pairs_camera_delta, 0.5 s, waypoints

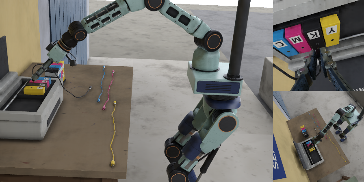R -446 -70 1639, -70 66 27, -1 37 -93, 11. Base. Camera 737, 4 -93 -37

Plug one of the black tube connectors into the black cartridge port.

position x=+0 y=+0 z=+0 rotation rx=+0.0 ry=-0.1 rz=+0.1 grip=-11 | base forward=+0 left=+0 turn_left=+0.0
